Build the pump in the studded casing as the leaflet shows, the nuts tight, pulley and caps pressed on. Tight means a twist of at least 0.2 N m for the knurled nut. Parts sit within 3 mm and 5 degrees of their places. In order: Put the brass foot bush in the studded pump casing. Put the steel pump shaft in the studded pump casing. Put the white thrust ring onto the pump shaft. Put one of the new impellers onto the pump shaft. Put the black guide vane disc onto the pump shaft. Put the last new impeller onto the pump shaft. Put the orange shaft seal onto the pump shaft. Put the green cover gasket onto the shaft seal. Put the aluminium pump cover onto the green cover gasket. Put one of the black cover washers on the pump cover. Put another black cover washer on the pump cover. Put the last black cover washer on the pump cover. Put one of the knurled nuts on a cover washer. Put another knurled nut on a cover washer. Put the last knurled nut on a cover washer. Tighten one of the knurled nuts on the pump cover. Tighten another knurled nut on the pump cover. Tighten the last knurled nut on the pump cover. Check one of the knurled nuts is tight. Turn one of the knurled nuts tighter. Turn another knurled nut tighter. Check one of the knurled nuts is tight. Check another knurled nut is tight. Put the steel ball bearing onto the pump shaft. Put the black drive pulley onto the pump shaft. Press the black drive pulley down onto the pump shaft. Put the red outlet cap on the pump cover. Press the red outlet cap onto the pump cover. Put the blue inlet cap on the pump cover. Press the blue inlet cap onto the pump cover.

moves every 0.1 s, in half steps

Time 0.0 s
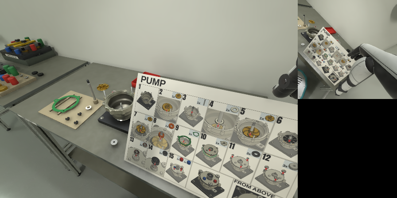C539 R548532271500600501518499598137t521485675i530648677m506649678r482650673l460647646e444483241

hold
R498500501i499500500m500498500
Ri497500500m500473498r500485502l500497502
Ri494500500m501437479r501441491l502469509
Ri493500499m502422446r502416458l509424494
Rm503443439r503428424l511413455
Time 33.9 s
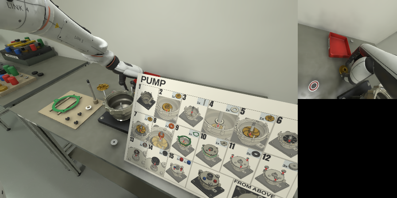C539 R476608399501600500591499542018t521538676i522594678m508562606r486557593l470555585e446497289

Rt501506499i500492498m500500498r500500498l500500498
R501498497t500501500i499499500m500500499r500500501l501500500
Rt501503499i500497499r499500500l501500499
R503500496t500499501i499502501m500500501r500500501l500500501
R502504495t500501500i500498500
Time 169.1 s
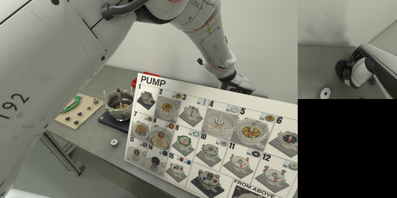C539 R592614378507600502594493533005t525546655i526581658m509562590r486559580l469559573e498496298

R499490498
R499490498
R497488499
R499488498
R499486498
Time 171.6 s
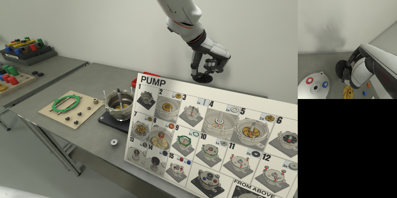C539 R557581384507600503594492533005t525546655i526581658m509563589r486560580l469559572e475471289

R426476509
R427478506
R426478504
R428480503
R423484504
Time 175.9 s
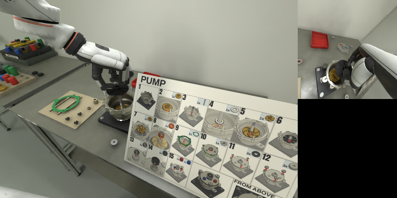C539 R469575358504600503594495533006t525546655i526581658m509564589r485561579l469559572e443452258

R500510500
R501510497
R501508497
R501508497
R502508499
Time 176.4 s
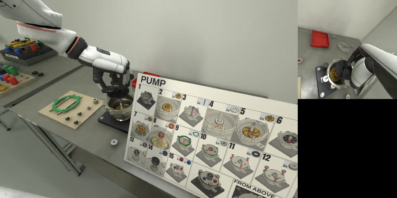C539 R469578358504600503594495533006t525546655i526581658m509564589r485561579l469559572e443452260

R502508499
hold
R501502497
hold
R501500497
hold
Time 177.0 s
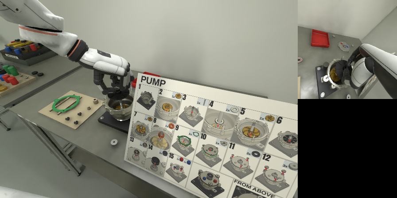C539 R469580358504600503594495533006t525546655i526581658m509564589r485561579l469559572e443452260

hold
R502502499
R503506501
R503508501
R502510499
R499512498
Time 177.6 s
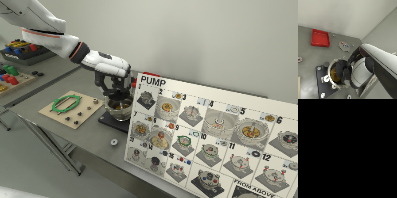C539 R469582358504600503594495534006t525546655i526581658m509564589r485561579l469559572e443453262

R499514498
R501514497
R501514497
R502512499
R502510499
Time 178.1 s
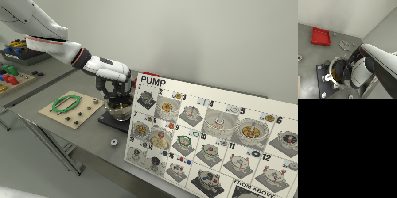C539 R469586358504600503594495534006t525546655i526581658m509564589r485561579l469559572e443453265

R502506499
R501504497
hold
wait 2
Rt500507497i501492496
Rt501500500i500499500
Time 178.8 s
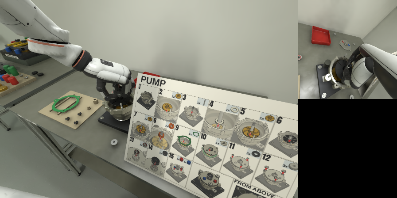C539 R469587358504600503594495533006t524545655i526581658m509564589r485561579l469559572e443454266

Rt500499500i500501500
Rt500498500i500502500
Rt500497500i500503500
Rt500494499i499509499m500498506r500498505l501498504
Ri499510499m500497510l500498504
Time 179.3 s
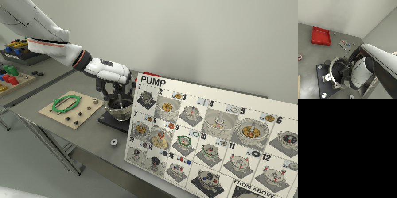C539 R469587358504600503594495533013t525541655i525587657m509563592r485559582l469558574e443454266

Rt500498499m500497511r501496506l501497508
Rt500501500m499500509r500499507l500499505
Rm499501506l501500505
Rt500500501i500501500m500501504r500500506l501500502
R502496499r500500503l501500502
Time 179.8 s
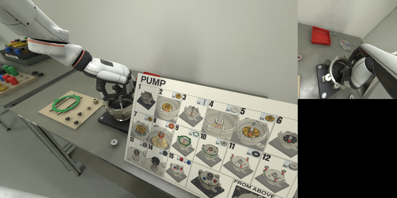C539 R469587358504600503594495533016t525540655i525593657m509562604r486557591l470557582e443454266

Rm500500502r500500503l500500502
Rr500500502l500500502
Rl500499502
hold
Rt500500499l501499501
R499490498
R499474498
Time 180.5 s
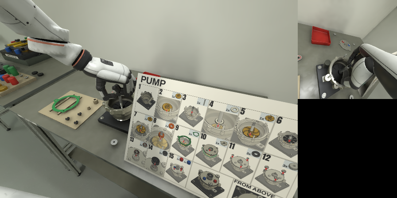C539 R469586358504600503594495533016t525540655i525593657m509562606r486557594l470555585e443454265

R501456497
R502442499
R504438507500502500500
R506438521499508498500
R511448544498514496500t500499500i500501499
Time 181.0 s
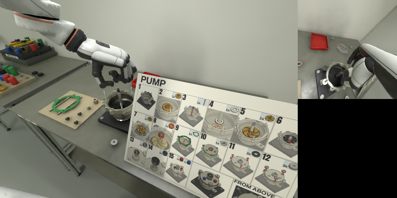C539 R470571360505600504595494531016t525540654i525593657m509562606r486557594l470555585e443452258

R517468568496516497500
R528484576496520497500
R541496567499526498500
R559502553502528499500
R577504546502528499500
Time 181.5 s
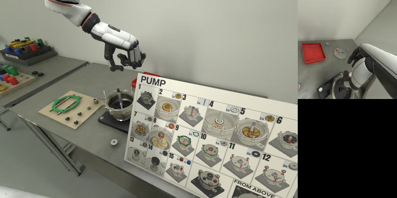C539 R479567378507600500599493509018t524539654i525594656m509562606r486557594l470555585e444458278

R588504536502526499500
R595502528502526499500
R593504515502526499500
R587504503501526497500
R582508489503524496500
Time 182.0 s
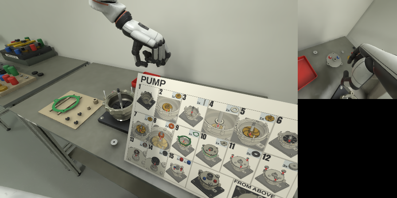C539 R504568384506600498598493484018t524539654i525594656m509562606r486557594l470555585e452467292

R577512483501520497500
R578518476501518497500
R577522474502516499500
R577528470502516499500t499499500i499501500
R577532467501516497500
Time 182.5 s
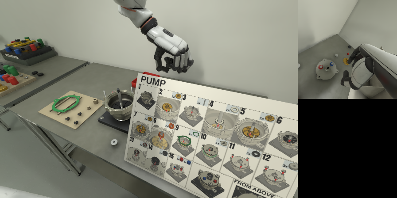C539 R525574378506600498594494467018t524539654i524594656m509562606r486557594l470555585e461471296

R572536465499516498500t500499500
R568536463499516498500
R566538462501518497500
R563536461501518497500
R558538455500512500500
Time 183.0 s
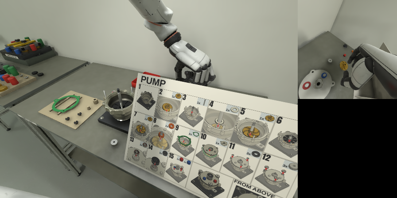C539 R544585369506600497587493452019t524538654i524595656m509562606r486557594l470555585e471476298

R556540442
R550540436
R547544433501500497500
R534546444
R519546463
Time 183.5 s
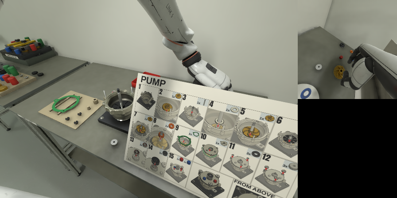C539 R558598353505600497586494450019t524538654i524595656m509562606r486557594l470555585e478477295

R507540483
R502536495
R498524496
hold
R497498499
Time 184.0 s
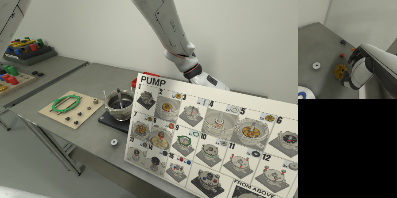C539 R559606350506600496586493450019t524538654i524595656m509562606r486557594l470555585e481480297

hold
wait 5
R496500497
R496504497
R497510499
R497514499
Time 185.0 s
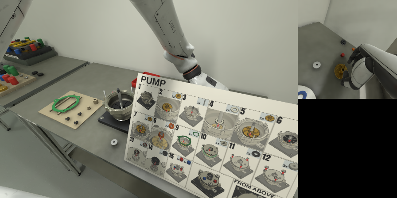C539 R558607351506600496586493450019t524538654i524595656m509562606r486557594l470555585e481480297

R497516499
R497516499
R497516499
R499514498t500501500
R499510498
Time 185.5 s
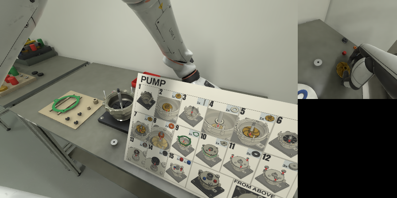C539 R558612351506600496586493450019t524538654i524595656m509562606r486557594l470555585e482483299

R499506498
R499502498
Rt500499500
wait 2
R499500498t500505500i500496500
hold
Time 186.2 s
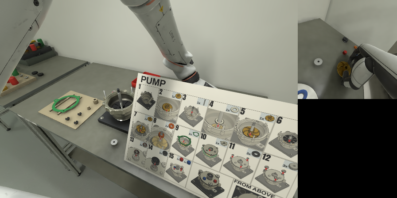C539 R558613351506600496586493450018t524539654i524595656m509562606r486557594l470555585e482483300

Ri500496500
Ri501495500
Rt500501500
Rt500501500i501495500
Rt500502500i500495500
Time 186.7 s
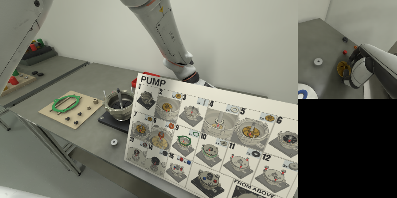C539 R558613351506600496586493450010t524544654i525588656m509562605r486557594l470555585e482483300

Rt500503500i500495500
Rt500503500i500495500
Rt500504500i501495500
Ri501495500
Rt500499500i500499500
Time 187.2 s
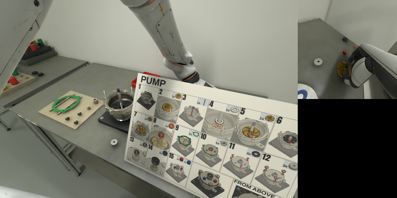C539 R558613351506600496586493450004t524547655i526583657m509561605r486557594l470555585e482483300

Rt501505498i501494497m500500498r500500498l500500498
Rt501511494i502489493m500500495r500500496l500500496
R497496499t502516492i503484491r500500496l501500496
R497494499m500500495r500500496l501501496
R499492498t502517492i503483491m500500495r500500496l501501496
R499490498r500500496
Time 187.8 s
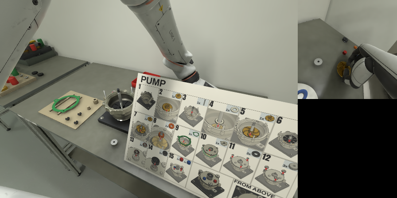C539 R558613351506600496586493450004t524547655i526582657m509562598r486557587l470556578e482483299

R499488498m500500496r500501496l500501497
R499488498m500500496r500501496l500501497
R499488498
R499486498m500500496r500501496l500501497
R499486498
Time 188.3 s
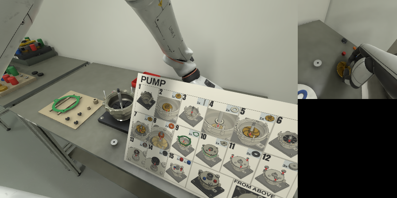C539 R558610351506600496586493450004t524547655i526582658m509562592r486558582l470558574e481482298

R499486498m500501497r499501497l500501498
R499486498m500502498r499502498l500501499
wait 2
Rr500502499
hold
R499496498
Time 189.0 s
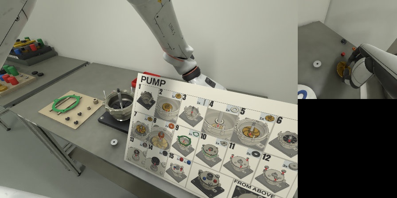C539 R558608351506600496586493450005t524547655i526582658m509564589r486561579l469559572e481481298

R497486499
R498474501
R495460503
R492450506
R487444514
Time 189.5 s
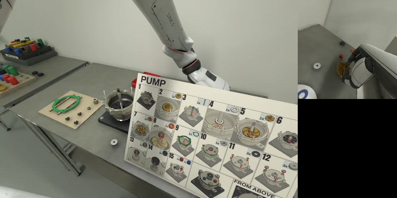C539 R557601352506600497586493450005t524547655i526582658m509564589r486561579l469559572e479477295

R481444523
R473450534
R464456543
R456460550
R450462551
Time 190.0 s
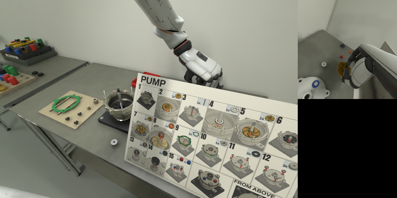C539 R549588362507600497586493450005t524547655i526582658m509564589r486561579l469559572e473475296

R449466542500496500500
R450468535500492500500
R447468527501486502500
R441466526501480502500
R437468526500478500500
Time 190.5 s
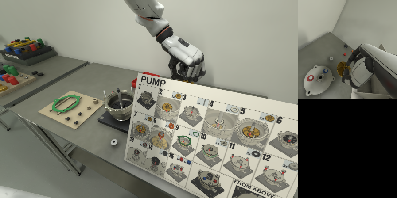C539 R534579372507600497591492459005t524547655i526582658m509564589r486561579l469559572e465472296

R436472528500478500500
R433474528501478502500
R431474524501478502500
R430476520501478502500
R431480520501478502500
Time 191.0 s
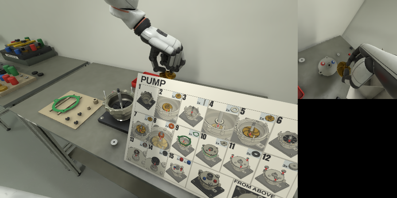C539 R516572380508600498597492479005t524547655i526582658m509564589r486561579l469559572e457467292

R433482519501478502500
R436482515500478500500
R437486510500478500500
R435490504501478502500
R431494493501478502500
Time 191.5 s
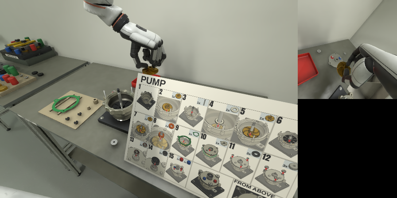C539 R498569384508600500600492500005t524547655i526582658m509564589r486561579l469559572e450463287

R426494479501478502500
R425496469501478502500
R427496463499478503500
R435496457499478503500
R447498453499478503500t504517492i503483490
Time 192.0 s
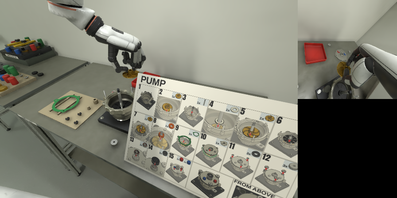C539 R478568377508600502597492522005t524547655i526582658m509564589r486561579l469559572e444456273

R461500446499482503500
R471502443501484502500
R478506444501488502500
R482510447499492503500
R488510459499494503500
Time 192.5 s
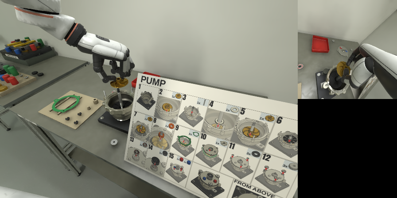C539 R469570362507600504593492535005t526547655i526582658m509564589r486561579l469559572e443452258

R494508471498496501500
R498504483498498501500
hold
hold
hold
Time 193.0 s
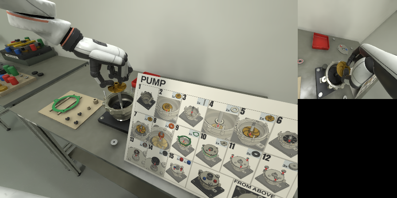C539 R468572358506600503593493537005t526547655i526582658m509564589r486561579l469559572e444451255

hold
R502498499
R504498498
hold
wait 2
R502500499
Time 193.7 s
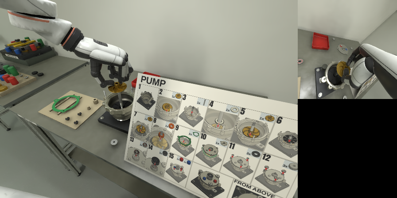C539 R469572358506600503593493537005t526547655i526582658m509564589r486561579l469559572e444451255

R501502497
R503504496t501517492
R503506496
R504508498
R502510499
